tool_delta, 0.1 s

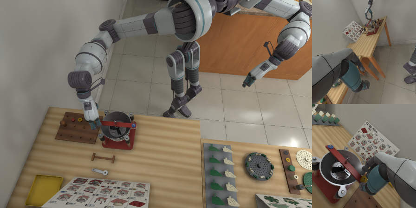R -291 926 421, -1 100 0, 22 1 -98, 25, tips 20 35 152, 34 81 154, 8 80 154. L 588 887 668, -3 100 1, 78 2 62, 23, tips 21 -28 153, 22 -88 154, 9 -54 93. Base. Camera 1113, 3 87 50, 100 -3 0

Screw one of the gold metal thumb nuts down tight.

R498500500499502463498t501502501i500497501m501498501 L500500500500500500501t500500500i500500500m500500500 B500500500
